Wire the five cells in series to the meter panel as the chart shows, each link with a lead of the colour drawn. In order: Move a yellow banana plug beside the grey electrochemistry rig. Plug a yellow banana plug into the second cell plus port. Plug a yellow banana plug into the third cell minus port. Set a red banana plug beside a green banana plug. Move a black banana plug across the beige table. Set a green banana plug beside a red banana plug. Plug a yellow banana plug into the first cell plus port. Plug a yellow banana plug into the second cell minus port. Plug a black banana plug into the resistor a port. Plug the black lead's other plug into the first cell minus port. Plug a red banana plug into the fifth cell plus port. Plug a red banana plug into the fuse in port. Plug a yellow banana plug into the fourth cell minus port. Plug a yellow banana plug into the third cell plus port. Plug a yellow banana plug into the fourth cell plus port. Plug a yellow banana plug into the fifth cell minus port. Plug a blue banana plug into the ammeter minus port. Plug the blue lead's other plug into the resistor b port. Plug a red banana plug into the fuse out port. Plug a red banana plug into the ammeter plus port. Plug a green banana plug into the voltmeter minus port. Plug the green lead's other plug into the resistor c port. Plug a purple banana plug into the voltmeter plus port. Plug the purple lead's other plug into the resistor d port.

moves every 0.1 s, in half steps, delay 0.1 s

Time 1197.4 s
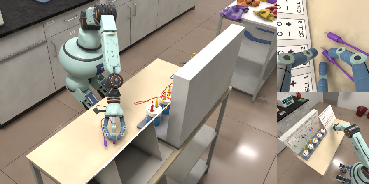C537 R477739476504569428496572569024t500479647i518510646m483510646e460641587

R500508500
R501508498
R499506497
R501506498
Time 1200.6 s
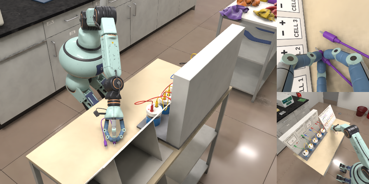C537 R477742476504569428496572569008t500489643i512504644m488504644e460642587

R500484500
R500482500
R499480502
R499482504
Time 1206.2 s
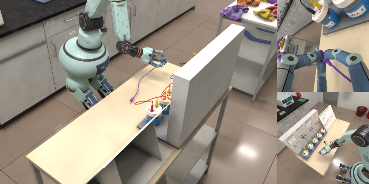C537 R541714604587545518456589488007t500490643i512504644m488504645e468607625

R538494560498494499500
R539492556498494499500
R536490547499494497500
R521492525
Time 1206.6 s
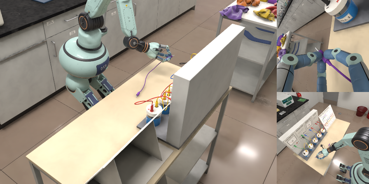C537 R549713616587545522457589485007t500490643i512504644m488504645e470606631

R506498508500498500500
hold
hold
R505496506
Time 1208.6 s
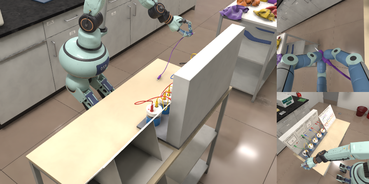C537 R581686640581559506444579478007t500490643i512503644m488504645e463596653

R532472485481520507500
R522474482480520504500
R517476480482520505500
R513478477480520504500
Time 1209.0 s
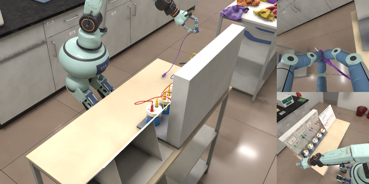C537 R586681636577562486436573476007t500490643i512503644m488504645e464597654

R510482474479520502500
R509482471479520500500
R507486471479520500500
R506490468481520500500
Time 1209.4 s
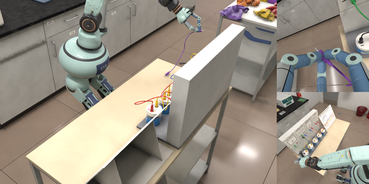C537 R588677629573559466432569475007t500490643i512503644m488504645e466597656

R504496466481520500500
R505498464482522498500
R504500461484524499500
R500502458485524500500
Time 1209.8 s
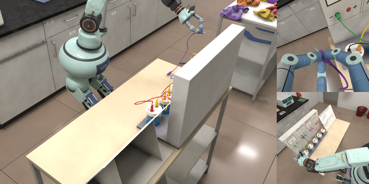C537 R588677621566554447428566477007t500490643i512503644m488504645e471600656

R497504455485524500500
R494504452485526500500
R493504448485526500500
R492504445485524500500
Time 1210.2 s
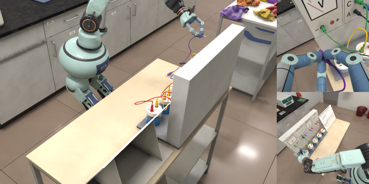C537 R587677610555547431425564484007t500490643i512503644m488504645e478603656

R494506444487524500500
R502500515504494501500
hold
hold
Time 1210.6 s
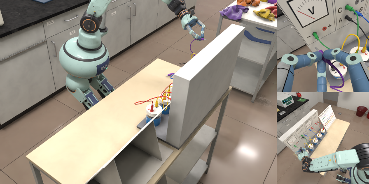C537 R586677609553547429424564485007t500490643i511503644m488504645e478604656

hold
hold
R501500496498502499500
R499500475494512498500
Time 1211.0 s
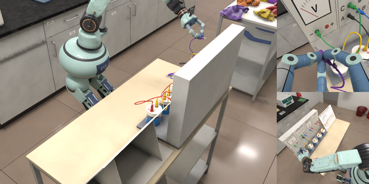C537 R587677608553546429424563485007t500490643i511503644m488504645e479604656

R503504451490520499500
R507506437489522501500
R509508436488520505500
R514514442489516509500
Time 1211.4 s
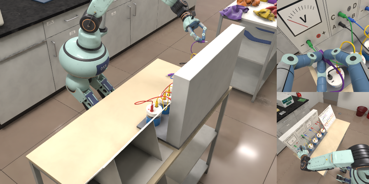C537 R587678596541541419422562492007t500490643i511503644m488504645e486609653

R518524449491512514500
R527532452493508517500
R536534459495504515500
R539532468499504516500
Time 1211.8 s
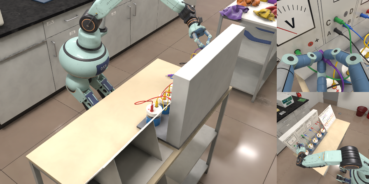C537 R593684585531541414415552495007t500490643i511503644m488504645e496619650

R537532476502502515500
R528528484501500511500
R516522490502500507500t500502500i492498497m509498496
R506510495
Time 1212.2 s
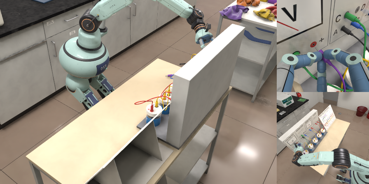C537 R598691581525545415410544497006t500490643i511503644m489504644e503628648

hold
Ri491498496
Rm509498496
hold
R503498499500502500500
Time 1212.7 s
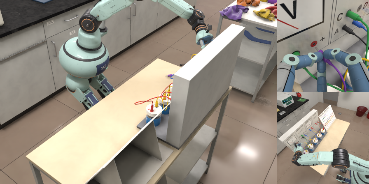C537 R599691581526546415410544497005t500491643i511503644m489503644e504628648

R506496495501504503500t500501499
R506498495501506503500
R506498495501506503500t500501500
hold
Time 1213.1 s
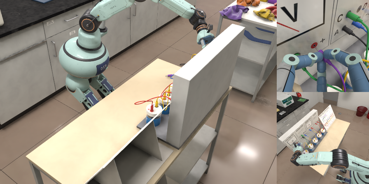C537 R599691580522547414410543500005t500492642i511503644m489503645e505631648

hold
Rt500501500i490498496
Rm510498496
hold
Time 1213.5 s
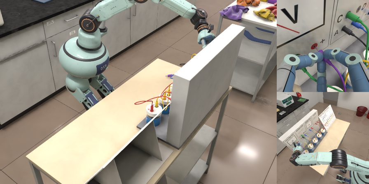C537 R600690580521547414409542501005t500492643i511503645m489503645e506631648

Rm510497496
Rt500501500
Ri490498496m510497496
Rt500502500
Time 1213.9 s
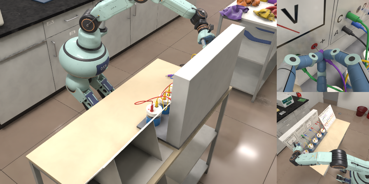C537 R600690580521547414409542501003t500492643i511503645m490503645e506631648

Rt500502499
Ri489497495m510497495
Rt500503499m511497495
hold
Rt500502499
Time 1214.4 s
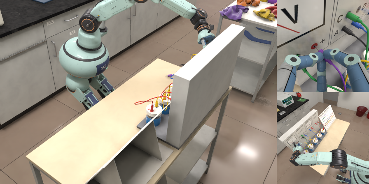C537 R600690580521547414409542501002t500493644i510503645m490502645e506631648

Rt500503499i489497495
hold
hold
Ri488497494
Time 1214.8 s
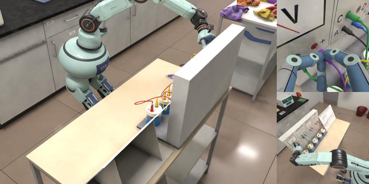C537 R600690580521547414409542501002t500494644i510503646m490502646e506631648

Rm512497494
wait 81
R502498501501502503500
R500500500500500500500
hold
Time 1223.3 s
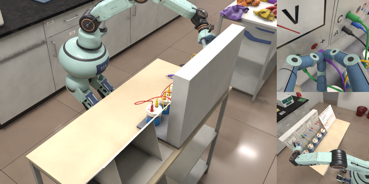C537 R600690580521547414409542501002t500494644i510503646m490502646e506632648

hold
hold
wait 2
R502500501501500503500
R504500501
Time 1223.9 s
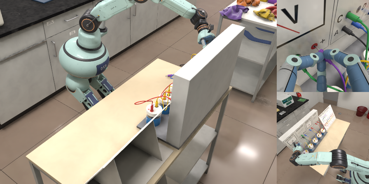C537 R600690580521547414409542501002t500494644i510503646m490502646e506631648

R504502501503502505500
hold
R502500501
hold
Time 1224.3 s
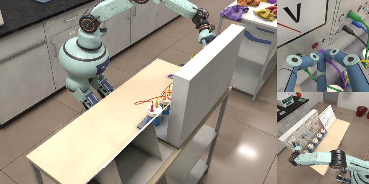C537 R600691580519549415408540502002t500494644i510503646m490502646e507633648

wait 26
R501498498
hold
R503500497
hold
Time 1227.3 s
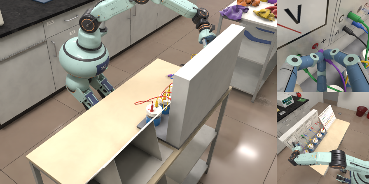C537 R601690580519549415408540502002t500494644i510503646m490502646e507633648

R503500499
R503500499i488496494
R504500499
hold
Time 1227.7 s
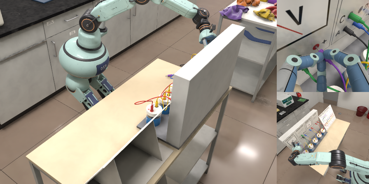C537 R601690579519549415408540502002t500494644i510503646m490502646e507634648

R503502499
hold
hold
hold
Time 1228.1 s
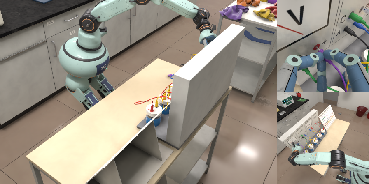C537 R601690579519549415408540502002t500494644i510503646m490503646e507634647

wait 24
Rt500502499i490497495m510497495
Rt500496501i497501498m503501498
R502502501t500489502i504505500m496505500
Rt500488503i507507501m493507501
Rt500491502i507507502m492507502
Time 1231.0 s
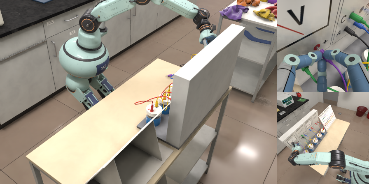C537 R602691579519549415408540502012t500485646i512506646m488506645e508634648

Ri505504501m493506502
Ri502501500m495504501
Rm496503501
R498500499499498497500t500498500i501500500m496503500
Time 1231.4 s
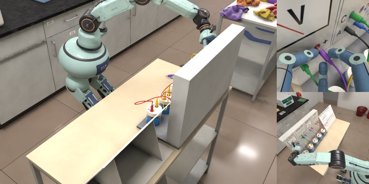C537 R601691579519549415408540502024t500481647i517510647m482511647e508634648

R494502498495492494500m497502500
R492504500493484489500
R490504499490480486500m498500500
R490506499490480486500m499499500
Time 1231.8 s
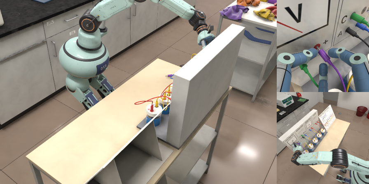C537 R600691579531543415412546491027t500479647i517510647m480512647e503628647

R492510498490480486500m500499500
R495508496492480487500m501499500
R495506496492480487500
R495504494492480487500m501500500
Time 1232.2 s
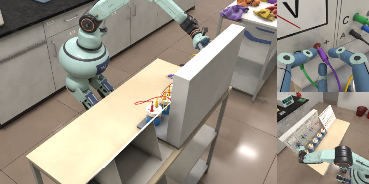C537 R599692579547533418419553475026t500479647i518510647m481511646e499623645

R496504492492482487500
R497502495492486491500m501500501
hold
hold
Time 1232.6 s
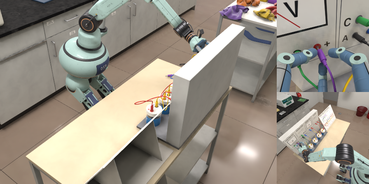C537 R599692578557525422426557464025t500479647i518510647m482510647e497622644

Rm501500500
Rt500503499i497498499m504498498
Rt500506498i493496497m508495496
R503500499t500502499i498499499m503498499
R503498499t500503499i496498498m505497498
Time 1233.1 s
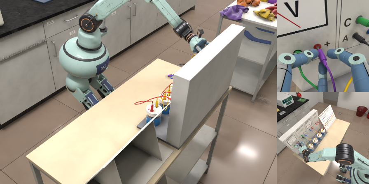C537 R599692578557525422426557464015t500483645i513508645m487507645e497622644

Rt500502501i499499502m501499502
hold
R502498501t500503501
Rt500502499i497499498m504498498
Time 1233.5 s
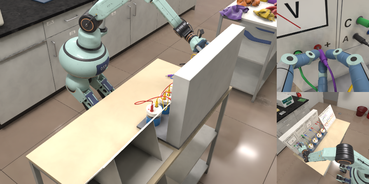C537 R599692578557525422426557464013t500485646i513507647m487507647e497622644

Rt500504498i495497497m506497497
hold
Rt500505499i494497498m507496497
Rt500505498i493496497m508495496
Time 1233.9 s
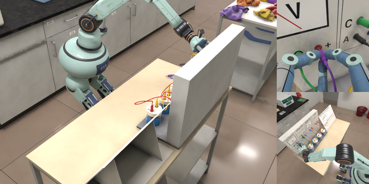C537 R600692578557525422426557464010t500487646i512506646m489506646e497622644

hold
Rt500505498i492496496
Rm508495496
Rt500506498m509495496
hold
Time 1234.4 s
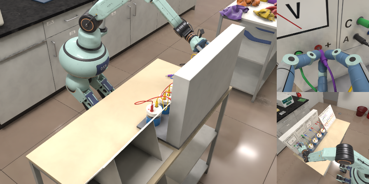C537 R600692578557525422426557464010t500487646i511506646m489506646e497622644

R501500498t500510495i487493492m514492492
Rt500516491i480489487m520489486
R501500496m521488486
hold
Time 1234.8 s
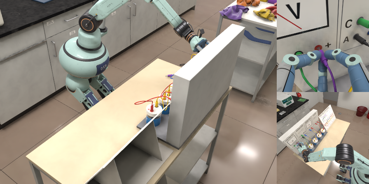C537 R600692578557525422426557464008t500488645i511506646m490506646e497622644

R501500496t500516491i479488486m521488485
R504500495t500518490i477487484m524486483
R504500495t500519489i475486482m525486481
R504500495
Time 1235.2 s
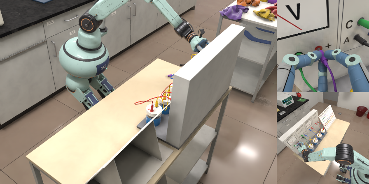C537 R600692577557525422426557464007t500488645i511506646m490506646e498623643

R506500494
R506500494
R506500494
R506500494
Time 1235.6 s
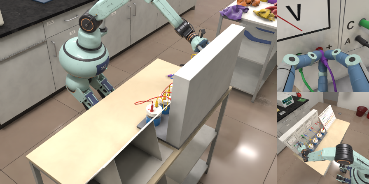C537 R601691577557525422426556464007t500489645i511506646m490506646e498623643

R506500494
R506502494
R506502494
R507502492
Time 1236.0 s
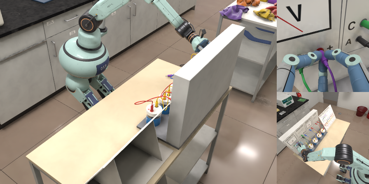C537 R602691577557525422426556464007t500489645i511506646m490506646e499624643

R509502492
R511502491
R512502489
R510502488
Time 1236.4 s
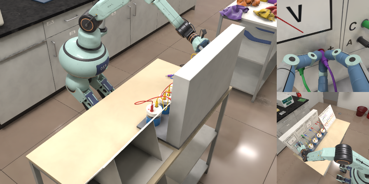C537 R603691576557525422426557464007t500489645i511506646m490506646e499624643

R509502490
R511502491
R511502491
hold
